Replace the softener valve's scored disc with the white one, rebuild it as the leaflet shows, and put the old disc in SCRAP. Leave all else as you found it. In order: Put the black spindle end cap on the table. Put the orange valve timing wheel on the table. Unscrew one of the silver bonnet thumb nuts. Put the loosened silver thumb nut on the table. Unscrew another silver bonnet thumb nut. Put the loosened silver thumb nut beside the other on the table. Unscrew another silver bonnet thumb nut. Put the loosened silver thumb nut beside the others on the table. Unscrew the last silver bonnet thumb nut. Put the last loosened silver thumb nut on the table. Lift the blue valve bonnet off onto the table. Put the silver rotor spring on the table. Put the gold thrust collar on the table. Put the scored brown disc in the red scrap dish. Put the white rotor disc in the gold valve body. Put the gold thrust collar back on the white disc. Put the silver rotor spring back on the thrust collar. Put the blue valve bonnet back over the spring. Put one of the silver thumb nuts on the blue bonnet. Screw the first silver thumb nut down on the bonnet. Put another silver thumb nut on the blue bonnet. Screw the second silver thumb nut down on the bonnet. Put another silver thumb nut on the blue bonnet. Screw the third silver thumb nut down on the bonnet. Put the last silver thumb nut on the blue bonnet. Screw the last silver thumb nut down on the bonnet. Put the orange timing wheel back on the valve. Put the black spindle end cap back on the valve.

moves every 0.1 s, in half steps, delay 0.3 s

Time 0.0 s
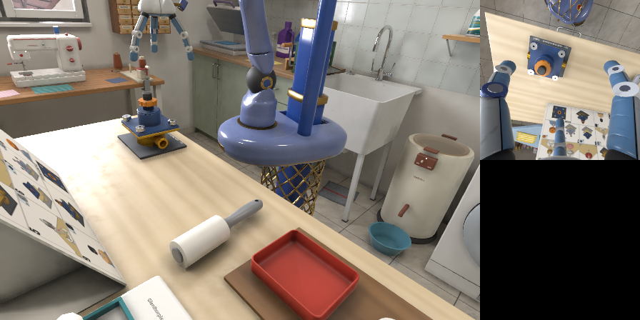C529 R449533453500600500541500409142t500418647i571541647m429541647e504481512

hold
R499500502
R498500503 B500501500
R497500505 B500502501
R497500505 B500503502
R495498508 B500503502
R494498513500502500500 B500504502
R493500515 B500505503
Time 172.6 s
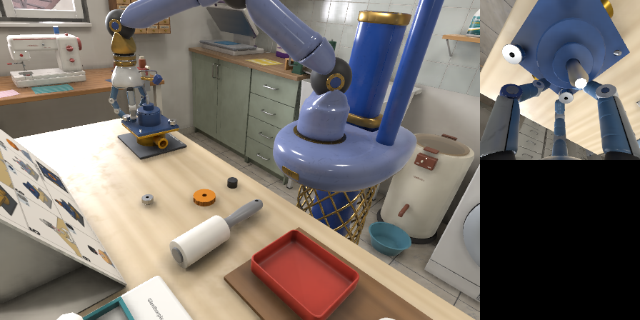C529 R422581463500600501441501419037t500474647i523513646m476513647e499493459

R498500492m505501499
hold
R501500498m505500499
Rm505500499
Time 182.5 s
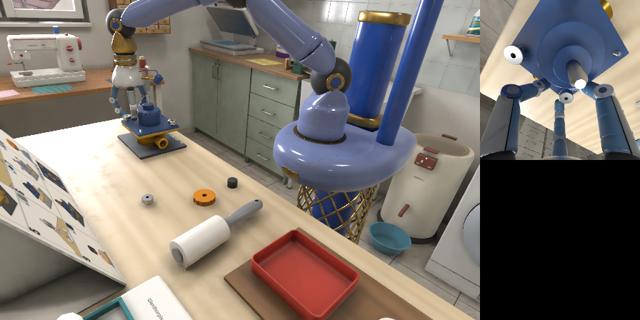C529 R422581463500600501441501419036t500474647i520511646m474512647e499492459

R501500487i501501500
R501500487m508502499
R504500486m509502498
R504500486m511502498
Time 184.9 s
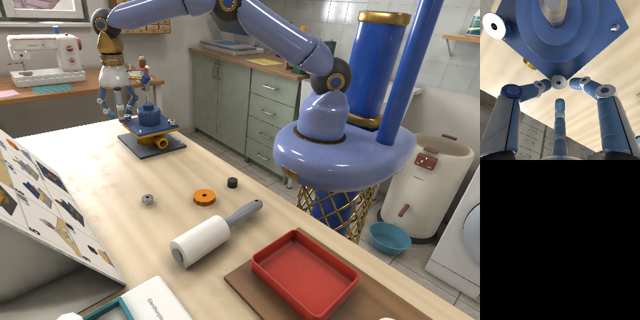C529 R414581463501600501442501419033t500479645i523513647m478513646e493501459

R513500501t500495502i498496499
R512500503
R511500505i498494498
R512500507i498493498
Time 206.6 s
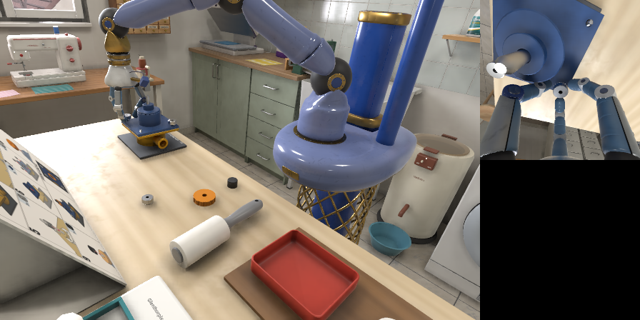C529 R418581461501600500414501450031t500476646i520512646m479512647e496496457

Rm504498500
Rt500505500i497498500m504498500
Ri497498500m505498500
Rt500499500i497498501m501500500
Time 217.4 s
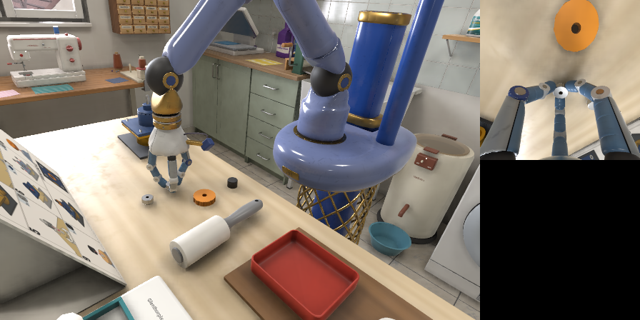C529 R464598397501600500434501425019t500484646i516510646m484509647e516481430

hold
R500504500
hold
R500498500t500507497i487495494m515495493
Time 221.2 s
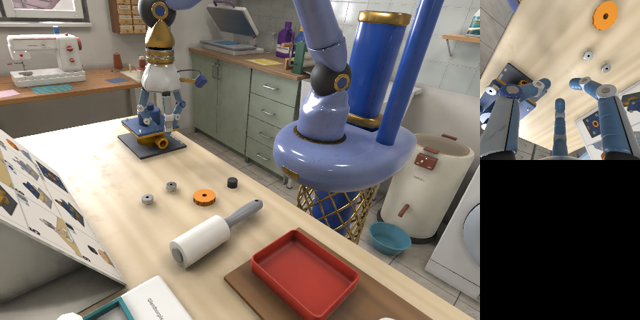C529 R457567420500600500443500418036t500474646i522513646m477513647e527470445

R473472580502492501500
R472478582502492501500
R471482583500492500500
R471490583500492500500
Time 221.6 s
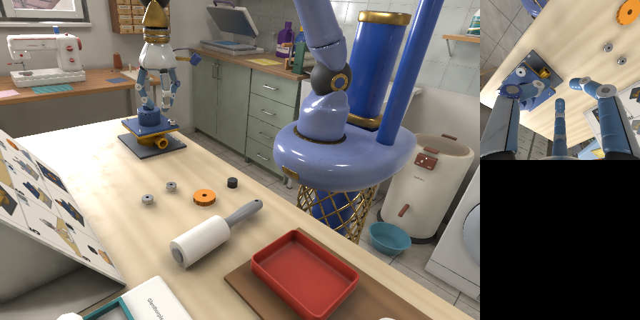C529 R451560438500600500448500414036t500474646i522513646m477513647e527469451

R471494583502492501500
R471496583502492501500
R472500582500494500500
R472502582
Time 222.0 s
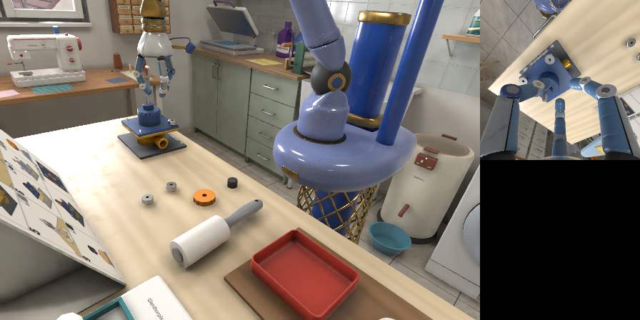C529 R445557456500600500454500411036t500474646i522513646m477513647e523471457

R474508578
R482532555502500501500
R489554529
R496558510
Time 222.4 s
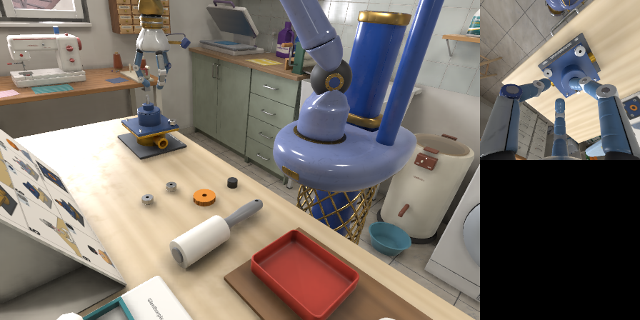C529 R439558473500600500456500410036t500474646i522513646m477513647e517475463

R499554502
R500542500
R500532500
R498522499
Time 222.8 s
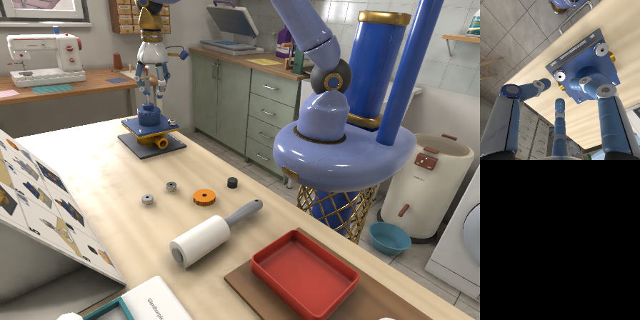C529 R438569477500600500456500410036t500474646i522513646m477513647e513478465

R501514498
R501506498
hold
hold
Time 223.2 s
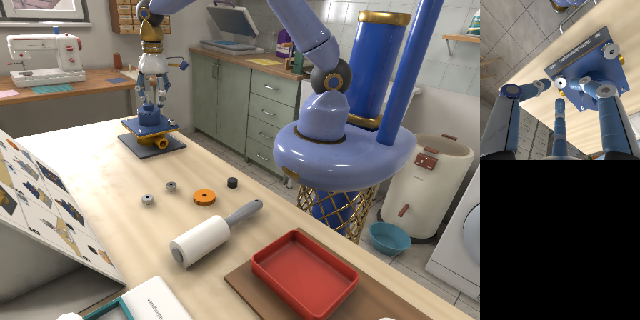C529 R438575477500600500456500410036t500474646i522513646m477513647e512479465

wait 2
R500506500500502500500
R500514500
R500522500500504500500
R500524500500506500500
R499522502500506500500
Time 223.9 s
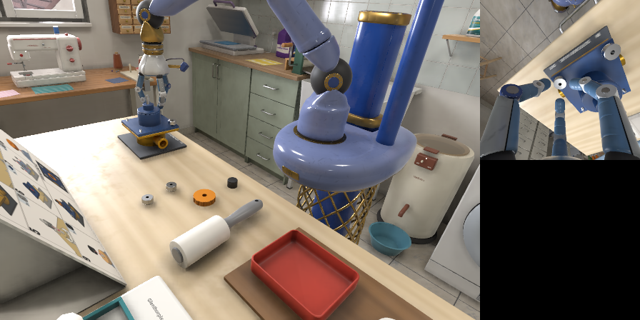C529 R438576477500600500456500410036t500474646i522513646m477513647e511480465

R500516500500504500500
R500510500
hold
hold
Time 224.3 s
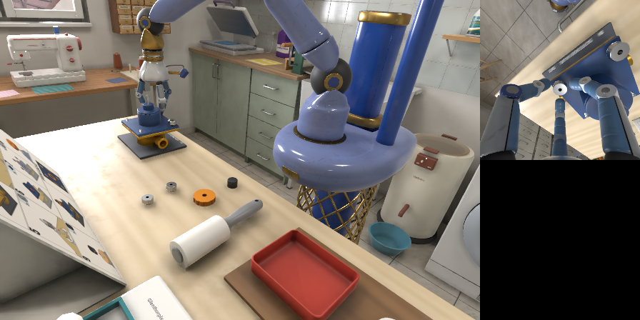C529 R438581477500600500452500412036t500474646i522513646m477513647e509481465

hold
Rt500504500i497498500m505497499
hold
Rt500504501i497498501m505497500
Rt500504500i497498500m504498500
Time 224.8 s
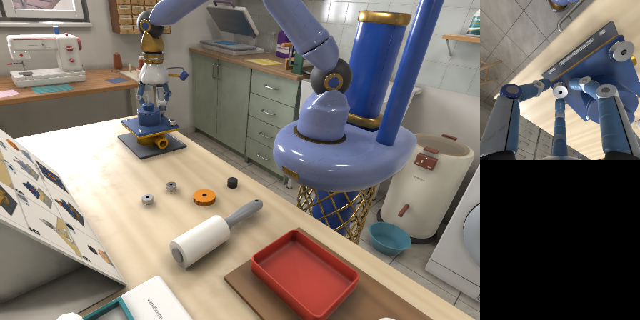C529 R438581477500600500452500412034t500475646i522513646m478513647e509482465

Rt500505500i496498500m504498500
Rt500505500i495498500m505497500
Rt500501500i496498500
Rt500503498i497498498m504498498
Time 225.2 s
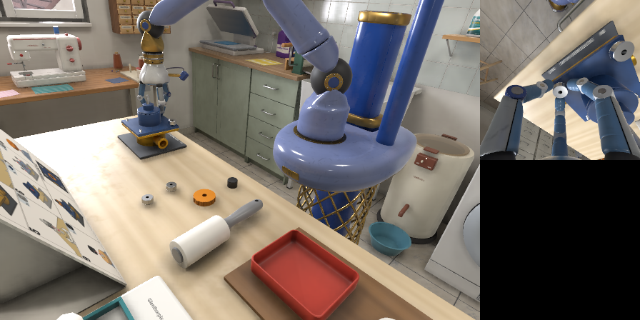C529 R438581477500600500452500412023t500481647i518510646m484510647e509482465

Rt500508496i491494495m510494494
Rt500513494i486491492m515491491
R502500501500476500500t500513494i484491491m516491490
R503498499500434500500m515491491
R500498500500428500500
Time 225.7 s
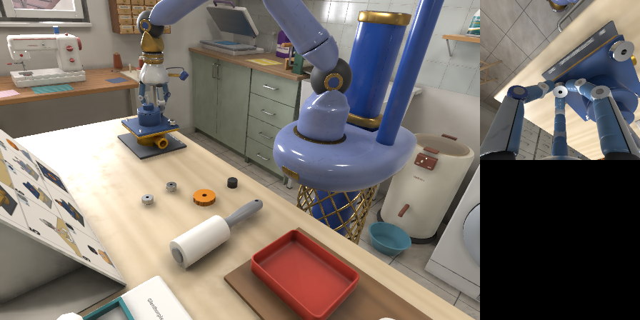C529 R437581477500600500452500412020t500482646i516509646m485509646e509482465

R500498500500460500500i487490492m516492491
Ri487489492
hold
hold
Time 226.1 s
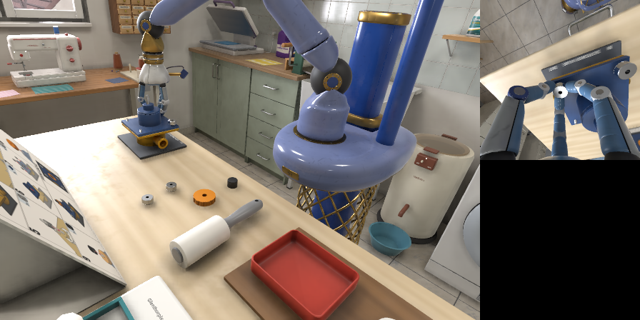C529 R438581477500600500488500401019t500483646i515510646m485508646e510482468

hold
hold
R502498501
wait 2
Rt500506497i493494496m509496496
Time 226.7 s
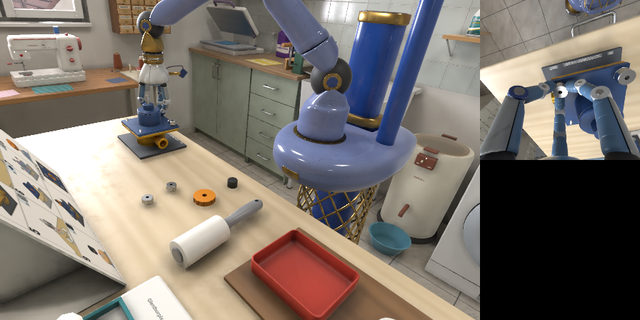C529 R438581477500600500490500401021t500482646i516510646m484509647e510482468

Rt500499500i499500500m501500500
Ri501500500m499500500
Rt500499500i501501500m499501500
Rt500498500i502501500m499501500
Rt500497500i502501500m498501500
Rt500494500i506502500m494503499
Ri504501500m495503499
Ri503501500m496503500
Rt500498500
Ri501500500
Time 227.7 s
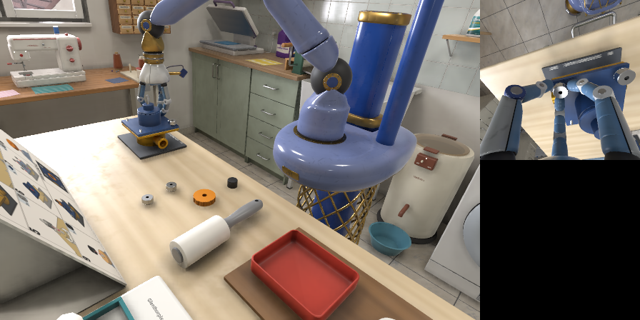C529 R438581477500600500490500401030t500477646i520512646m480511646e510481468

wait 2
R503498492
R507498485
R507500481
R506500483
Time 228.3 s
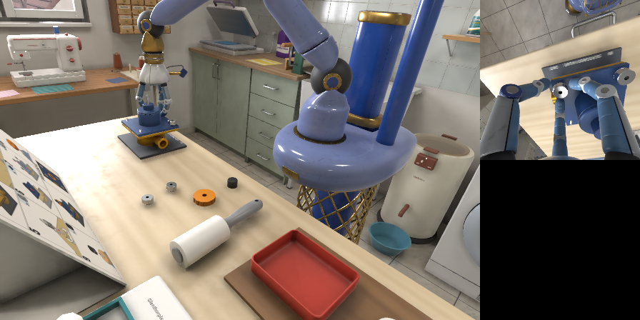C529 R438581476500600500490500401036t500474646i522513646m477513647e510481468

R502500489
R495498497t500503500
R490500501
R490500501t500505499
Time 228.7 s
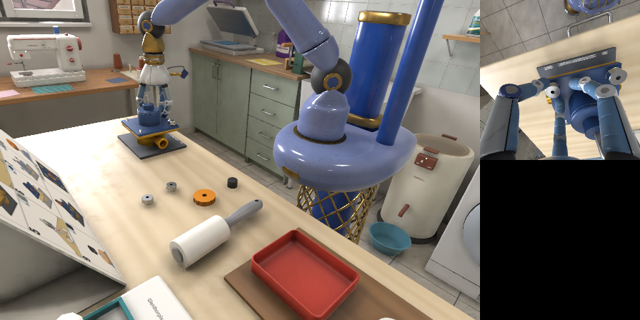C529 R439581474500600501490501401038t500471647i522513646m477513647e511480466

R488500500
R487500499t500506498
R488500497
R489498495t500507498
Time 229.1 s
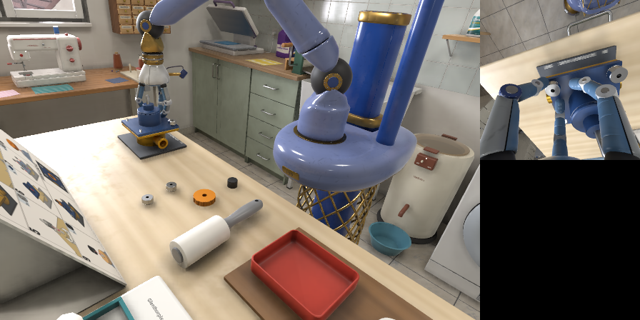C529 R438581474500600501490501401038t500471648i522513646m477513647e510481466

R487498501t500507498
R486500510
R485500516t500506498
R487500518
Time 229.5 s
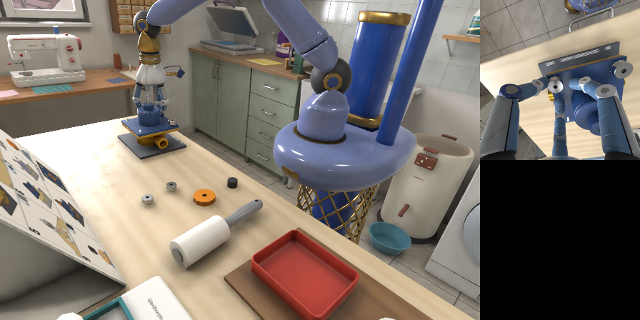C529 R435581474500600501490501401037t500472647i522513646m477513647e508483467

R496500514t500497501
R506500509t500496501
R510500506t500496501
R511500509i498495499
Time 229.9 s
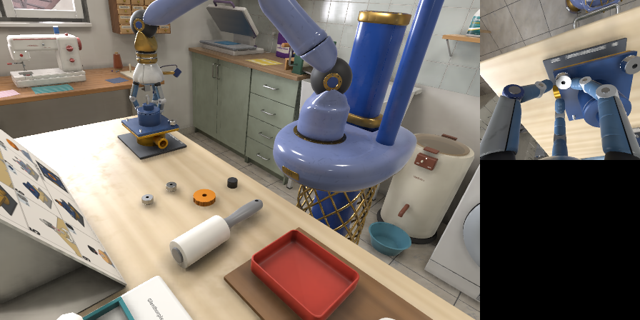C529 R433581477500600500490500401035t500479645i525515647m477513647e506485468

R510498511i498494499
R507498511i498493499
R505500515i498492499
R502500515i497491498
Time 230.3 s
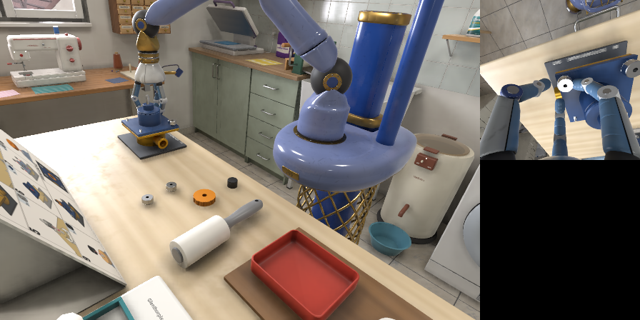C529 R435581478500600500490500401038t500474646i523518647m477513647e508483468

R499500516i496490498
R500500514i494490497
R508500510i492492497
R518500502i492495497
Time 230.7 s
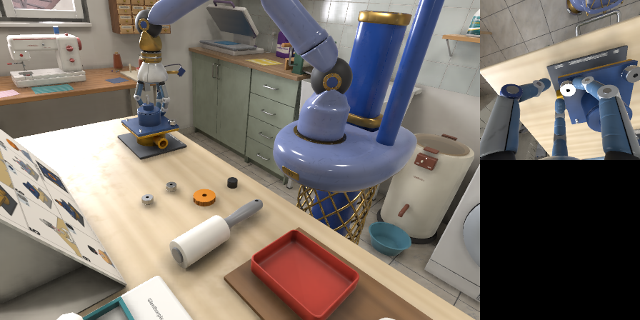C529 R436581480500600500490500401039t500474646i527514648m477513647e508483470

R524500499i496500499
R523498498i501505501
R513500494i503506502
R505500489
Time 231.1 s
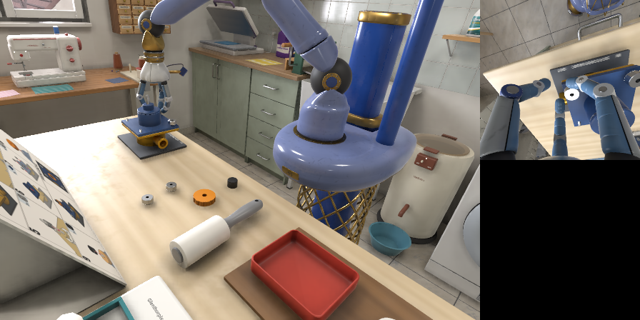C529 R438581482500600500490500401032t500474646i520507645m477513647e511481470

R501500487m504501499
R501500487m506502499
R503500488m507502499
R506500487m508502499
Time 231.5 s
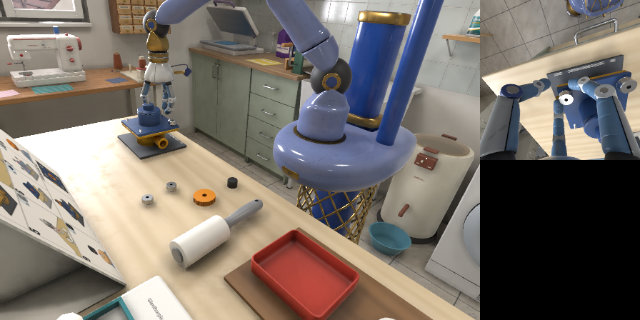C529 R440581480500600501490500401037t500474646i522512647m473511647e512480469

R509500489m509502498
R511500490m510502498
R513500494m511501497
R512498496m511499497
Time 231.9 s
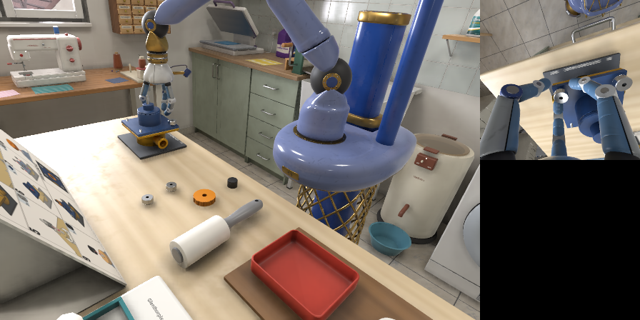C529 R441581478500600501490501401038t500474646i522512647m473513648e512479468

R501498491m510496497
R490500486m509495497
R484500485
R484500485m497497500
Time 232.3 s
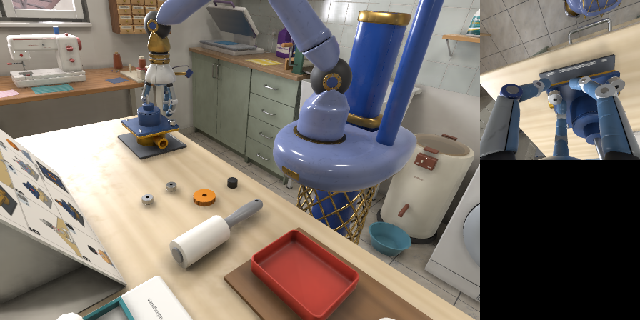C529 R442581476500600500490500401035t500474646i522512647m481517646e513479467

R486500491m494499502
R488500500m493500502
R487500501
R488498500t500503499
